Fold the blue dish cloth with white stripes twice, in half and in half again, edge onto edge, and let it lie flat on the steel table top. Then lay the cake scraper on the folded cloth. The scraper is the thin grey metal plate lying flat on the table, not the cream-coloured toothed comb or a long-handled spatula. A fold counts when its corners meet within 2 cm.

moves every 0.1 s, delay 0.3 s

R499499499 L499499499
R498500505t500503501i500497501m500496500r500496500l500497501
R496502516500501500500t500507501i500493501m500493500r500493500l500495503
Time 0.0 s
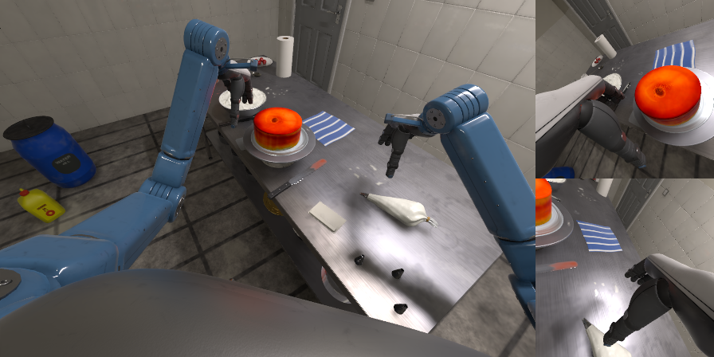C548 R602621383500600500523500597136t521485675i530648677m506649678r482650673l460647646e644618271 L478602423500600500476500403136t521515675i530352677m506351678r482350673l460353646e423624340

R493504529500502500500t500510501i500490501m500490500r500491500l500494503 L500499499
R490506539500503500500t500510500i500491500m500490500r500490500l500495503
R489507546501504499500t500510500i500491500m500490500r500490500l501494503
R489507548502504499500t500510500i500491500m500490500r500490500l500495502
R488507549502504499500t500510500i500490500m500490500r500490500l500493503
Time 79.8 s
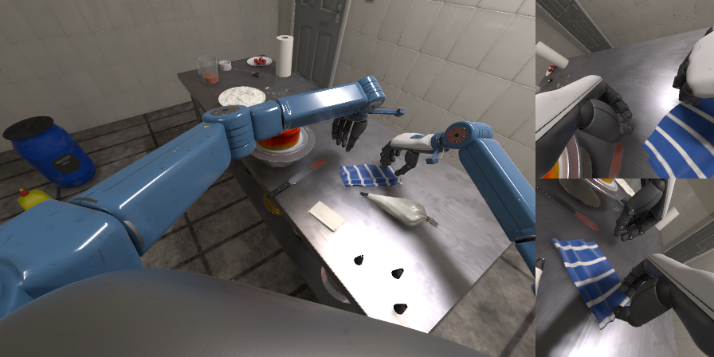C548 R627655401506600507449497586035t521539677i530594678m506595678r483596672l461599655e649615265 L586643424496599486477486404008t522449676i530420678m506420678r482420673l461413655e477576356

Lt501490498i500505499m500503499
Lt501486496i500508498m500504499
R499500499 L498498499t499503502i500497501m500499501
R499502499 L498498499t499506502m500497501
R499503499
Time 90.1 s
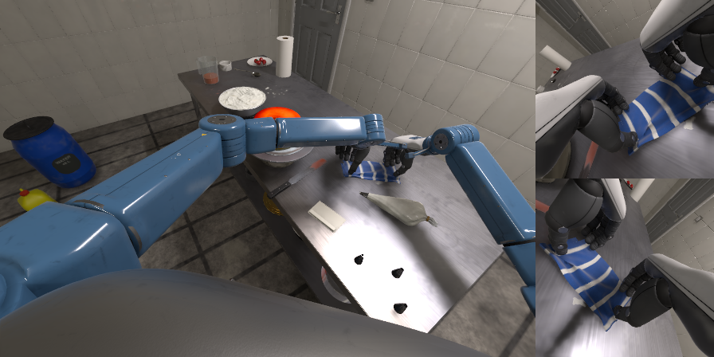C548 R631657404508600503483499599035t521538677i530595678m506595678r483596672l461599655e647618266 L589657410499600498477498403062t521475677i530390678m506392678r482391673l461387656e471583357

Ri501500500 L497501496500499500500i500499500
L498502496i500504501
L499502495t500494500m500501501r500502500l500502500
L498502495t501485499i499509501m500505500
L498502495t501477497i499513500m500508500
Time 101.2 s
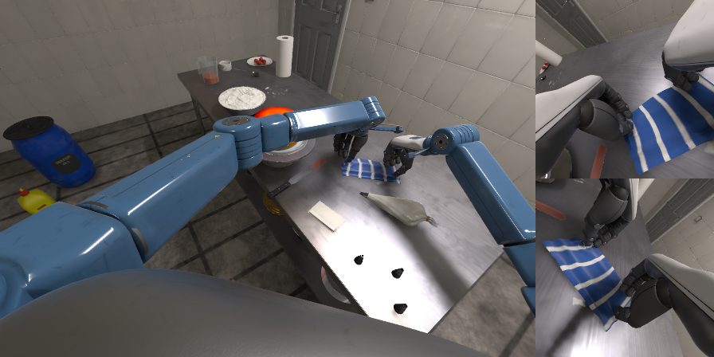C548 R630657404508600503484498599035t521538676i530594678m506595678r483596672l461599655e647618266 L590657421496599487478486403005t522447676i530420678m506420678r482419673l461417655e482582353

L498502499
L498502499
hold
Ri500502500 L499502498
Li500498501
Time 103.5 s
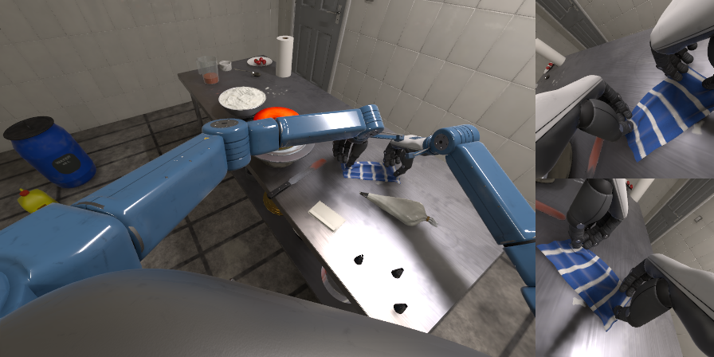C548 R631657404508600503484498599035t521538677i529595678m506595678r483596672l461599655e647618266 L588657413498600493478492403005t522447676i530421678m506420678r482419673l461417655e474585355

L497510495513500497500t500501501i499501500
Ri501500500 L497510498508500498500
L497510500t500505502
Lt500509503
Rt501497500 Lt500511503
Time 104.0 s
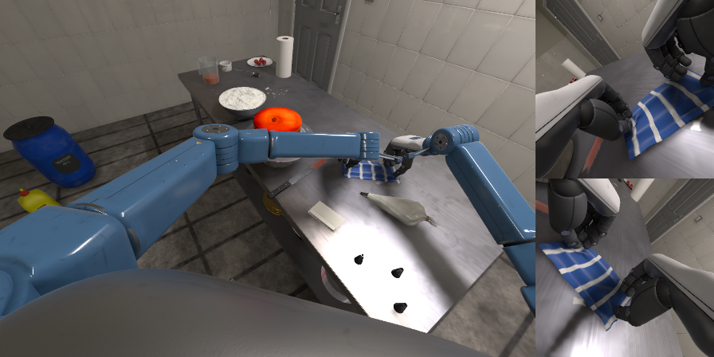C548 R631657404508600503484499599035t521539677i529595678m506595678r483596672l461599655e647618267 L588657412504598519478519404000t521441675i530420678m506420678r482419673l461417655e466590357

Lt501512504
L498509500t501513504
Lt501514504
Rt501497501 Lt500515504
Lt501516504
Lt501517504
Ri499500500 L499499500t501518504
L499496499t500519504
L498493500t500516503
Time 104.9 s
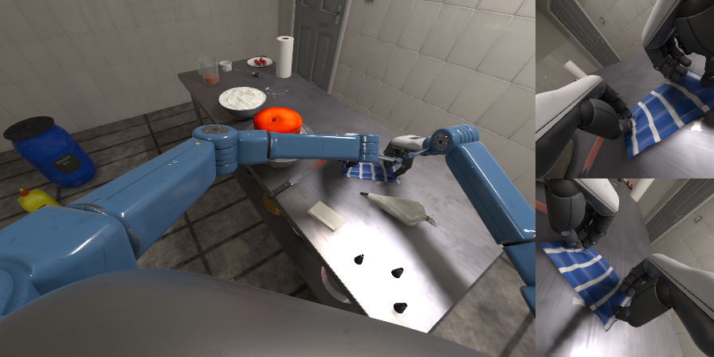C548 R631657404508600503484498599035t521538677i530595678m506595678r483596672l461599655e647618267 L588657412504598520478520405000t521441675i530420678m506420678r482419673l461417655e466590357

Ri500501500 L495486504497500501500t500509502
L493480510494500502500t500503501
L492479515491501502500t499491498
L492483517489501502500t499487497
Ri501501500 L492486518490501502500e507485502
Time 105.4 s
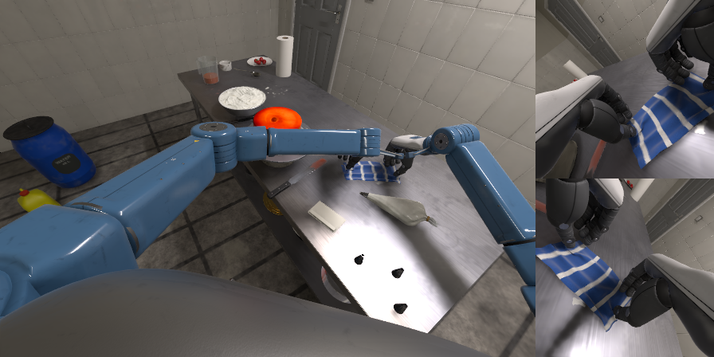C548 R631656404508600503484499599035t521538677i529594678m506595678r483596672l461599655e647618266 L587653413503599517478517404019t522461680i530420678m506420678r482420673l461417655e465589357

Rt500498500 L493488514492501501500t500495499
L495492508496500500500
hold
Lt500499500
hold
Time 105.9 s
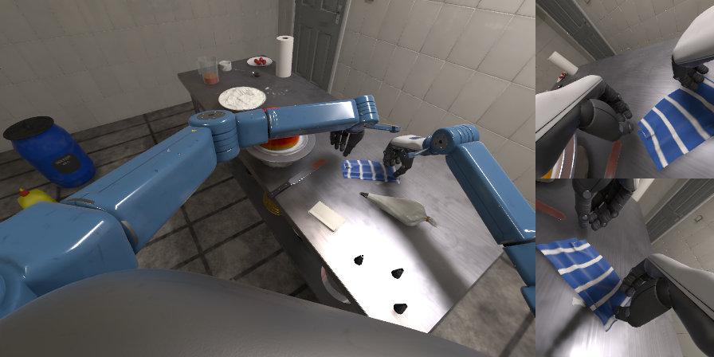C548 R631657404508600503484499599035t522538677i530595678m506595678r483596672l461599655e647618266 L584646420500600500476500403006t521448677i530420678m506420678r482420673l461417655e466581358

L499500499500500500500t499511499i500493500m500492499r500492499l501492499
Lt498519500i499493500r502492499l499485502
Lt496532502i499493500m500490500r502486503l500485502
Ri500500501 Lt494536502i500493500m500486504r501484504l501485500
Lt494534499i500493500m500485504r500484503l501485499
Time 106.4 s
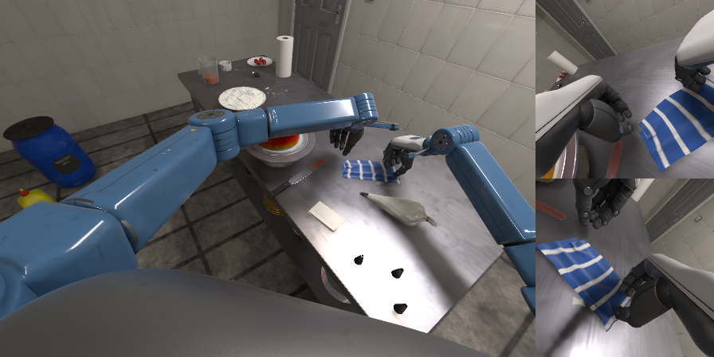C548 R631657404508600503484499599035t521538676i530595678m506595678r483596672l461599655e647618266 L583646421500600500476500403016t521453676i529417678m506415677r482415672l461412655e466581359

Lt495528497i501493500m500486503r500483502l503487499
Ri499501500 Lt496523496i500492500m500488501r500483502l503492499
Lt497519495i500491500m500488500r499484500l502494500
Lt497519493i500490500m500488500r499487499
Ri500501500 Li501490500m500488500r499488498l499496500
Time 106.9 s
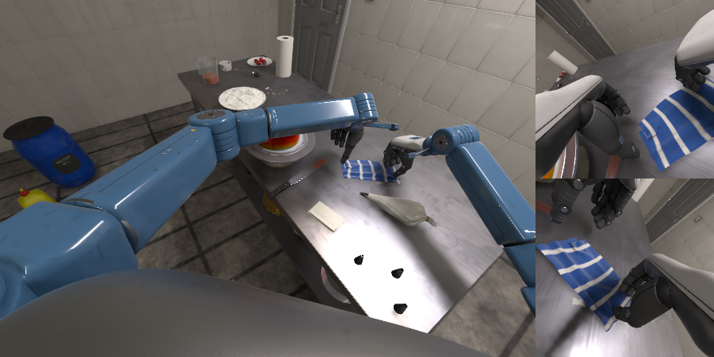C548 R631657404508600503484498599035t521538676i530594678m506595678r483596672l461599655e647618266 L583646421500600500476500403084t512505677i529405678m506394681r484389677l463387656e466581359

Rt501499501 Lm500488499r500488498l499494499
Ri501501500 Lm500488499r500488497l499494499
Lm500488498r499489497l499496499
R499498499 Lm500488498l499497500
R499494499500499500500 Lm500490498
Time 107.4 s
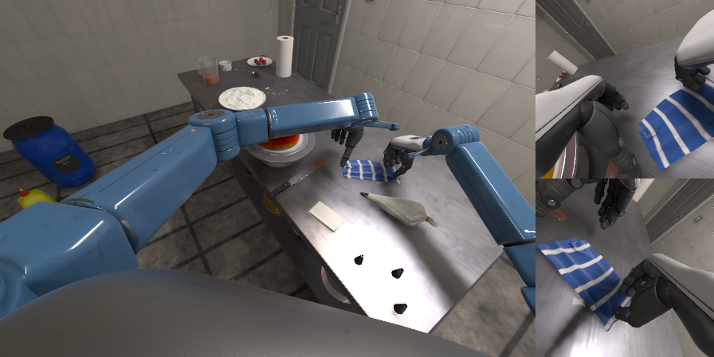C548 R631657404508600503484498599035t521538677i529595678m506595678r483596672l461599655e647618266 L583646421500600500476500403124t509528669i530391678m506374681r483366675l463378655e466581359

R498491498500497501500 Lr500499500l500497499
R498490497501495502500t500501500 Ll499493498
R498491497501492502500i500499500 Ll499494498
R498494497501491503500t499501499 Ll499498499
R499496498501490504500 Ll500498499
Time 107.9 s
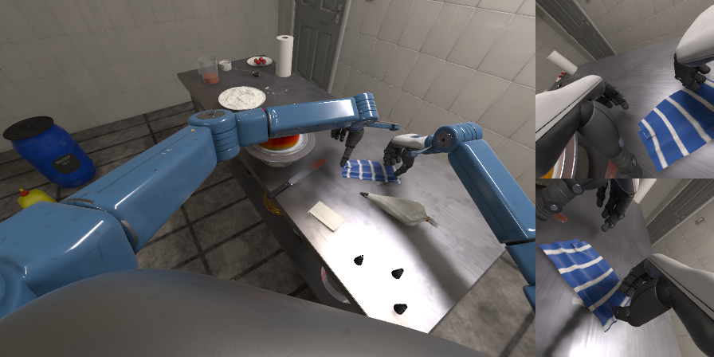C548 R630655403507600503481499598036t522537677i530595678m506595678r483596672l461599655e647617265 L583646420500600500476500403132t508528669i530390678m506358678r482357673l462373654e466581358

R499498498500490504500 Ll500499500
R498497498500489504500 Ll501502501
R497497498501489504500 Ll500501500
R497498497501489504500 Ll499499499
R498499497501489504500 Ll499498500
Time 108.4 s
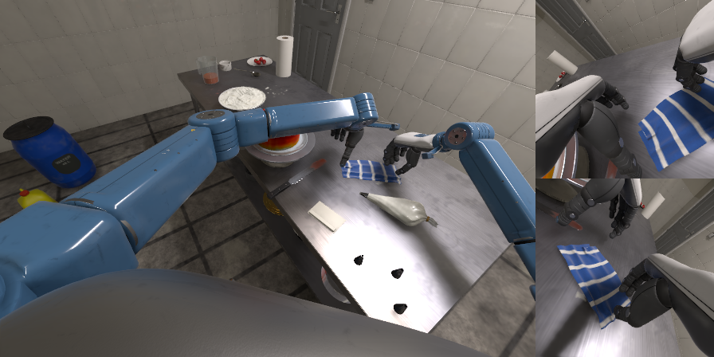C548 R629653403501600505464496593035t521538676i530594678m506595678r483596672l461599655e648616265 L583646420500600500476500403133t508528669i530390678m506358678r482357673l461367653e466581358

R498499498501490504500 Ll501503501
R498499498500490503500 Ll501503502
R498500498500490503500 Ll501501501
R498501498500491503500 Ll500499500
R498503498500493503500 Ll499497499
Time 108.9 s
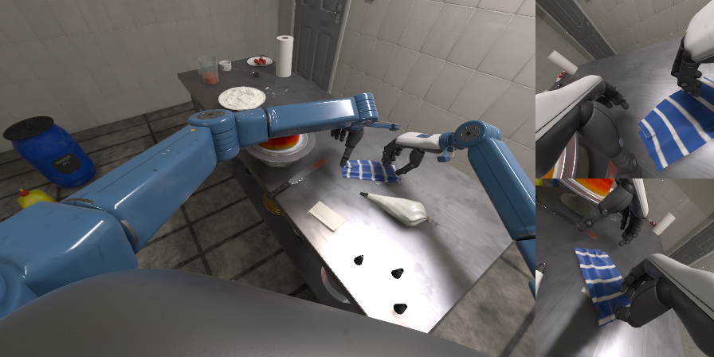C548 R628653402493600506446491584035t521538676i530594678m506595678r483596672l461599655e648615267 L583646420500600500476500403133t508528669i530390678m506358678r482357673l461370653e466581358

R498507499500495502500
R499510499500497501500
R498507499
hold
hold
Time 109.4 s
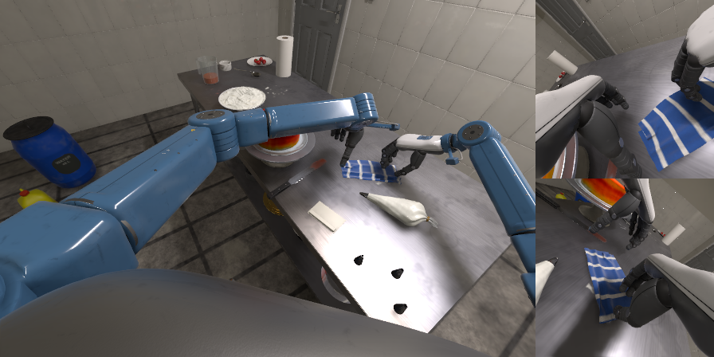C548 R627655401488599506436488576035t521538676i530594678m506595678r483596672l461599655e646615270 L583646420500600500476500403133t508528669i530390678m506358678r482357673l460367653e466581358

R499502499t501498501
hold
hold
R499503499
Rt500497501
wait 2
Rt500496501 L499501488500499500500
L499504475500498500500
L499507463500497500500
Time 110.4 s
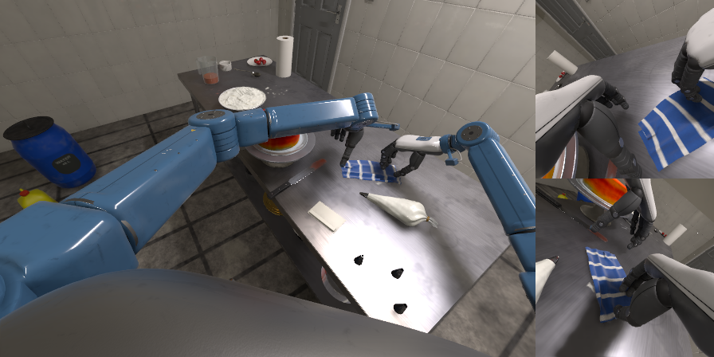C548 R628656402488599505435488575034t521539676i530594678m506595678r483596672l461599655e646615271 L583646421500600500476500403133t508528669i530390678m506358678r482357673l460366653e466581359

Rt500496501 L498509459500497500500e498509498
L498510455500497501500
Rt500495501 L498509457499497501500
L499508463499497501500
L499506472499498501500
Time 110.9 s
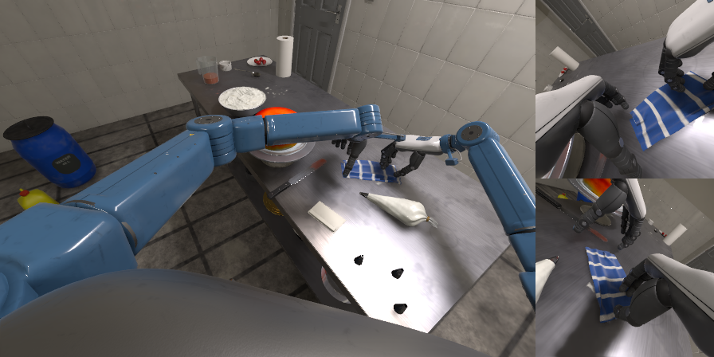C548 R628656402488599505435488575034t521539677i530594678m506595678r483596672l461599655e646615271 L583649407501600501480501402133t508528669i530390678m506358678r482357673l460366653e463585358

L499503484
L499500494
Rt500494501 L499499499
hold
R499503498 L499499500
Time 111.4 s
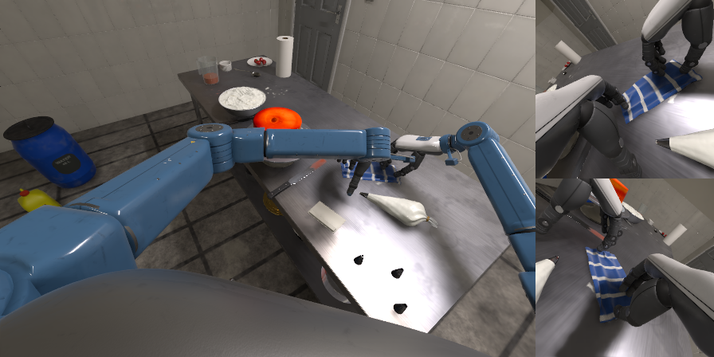C548 R628656402488599505435488575034t521539677i530594678m506595678r483596672l461599655e646615271 L583653391500600501484501401133t508528669i530390678m506358678r482357673l460366653e463590357

L498503501499499498500
L498506501499499495500
L497509501499500494500
L497508501499500495500e491507499
Rt500494501 L497505501
